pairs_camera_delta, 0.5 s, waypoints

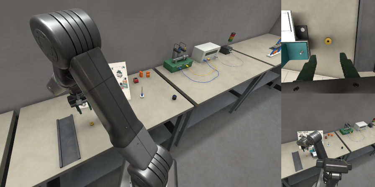R -325 96 743, 0 73 68, -85 36 -39, 47. Base. Camera 736, 0 -73 -68

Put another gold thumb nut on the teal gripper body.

position x=-1 y=+50 z=+46 rotation rx=+0.2 ry=-25.7 rz=-23.8 | base forward=+0 left=+0 turn_left=+0.0
